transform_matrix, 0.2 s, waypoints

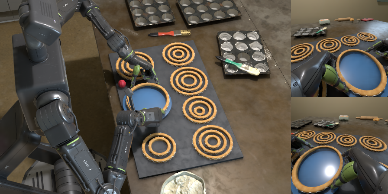R 408 -73 843, 7 58 -81, 99 -10 1, 67, tips 11 -9 124, 12 103 124, 6 44 68, -10 42 60, -22 41 55. L 423 84 845, -4 -58 -81, -100 9 -1, 68, tips 11 10 123, 12 -103 124, 6 -43 72, -10 -41 64, -22 -39 58. Base. Camera 131 -1134 2288, 15 62 -77, 97 -23 0
right matrix: 0.076 0.995 0.065 0.408 0.807 -0.100 0.582 -0.073 0.585 0.009 -0.811 0.843; gripper: 0.067; thumb: 0.011 -0.009 0.124; index: 0.012 0.103 0.124; middle: 0.006 0.044 0.068; ring: -0.010 0.042 0.060; little: -0.022 0.041 0.055
left matrix: -0.080 -0.996 -0.045 0.423 -0.806 0.091 -0.585 0.084 0.586 -0.011 -0.810 0.845; gripper: 0.068; thumb: 0.011 0.010 0.123; index: 0.012 -0.103 0.124; middle: 0.006 -0.043 0.072; ring: -0.010 -0.041 0.064; little: -0.022 -0.039 0.058
base: 0.000 0.000 0.000

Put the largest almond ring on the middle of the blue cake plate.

right matrix: 0.075 0.995 0.063 0.405 0.804 -0.098 0.587 -0.072 0.590 0.007 -0.807 0.838; gripper: 0.052; thumb: 0.017 -0.003 0.126; index: 0.014 0.097 0.126; middle: 0.006 0.044 0.067; ring: -0.010 0.041 0.060; little: -0.021 0.041 0.054
left matrix: -0.085 -0.995 -0.047 0.420 -0.802 0.097 -0.589 0.079 0.591 -0.012 -0.807 0.840; gripper: 0.065; thumb: 0.015 0.009 0.124; index: 0.015 -0.100 0.125; ring: -0.010 -0.041 0.065
